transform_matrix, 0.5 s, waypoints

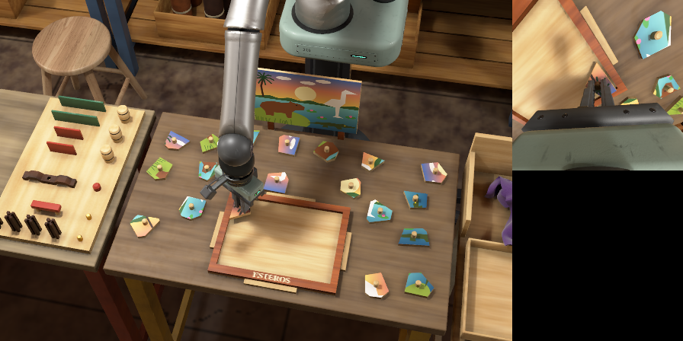R 624 -87 41, -1 0 -100, -49 -87 1, 11. Base. Camera 1502 222 1480, -55 -17 -81, -22 97 -5
matrix: 0.871 -0.491 -0.006 0.624 -0.491 -0.871 -0.003 -0.087 -0.004 0.006 -1.000 0.041; gripper: 0.011
base: 0.000 0.000 0.000

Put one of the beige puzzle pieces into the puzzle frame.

matrix: 0.872 -0.490 -0.005 0.623 -0.490 -0.872 -0.004 -0.087 -0.002 0.006 -1.000 0.036; gripper: 0.008
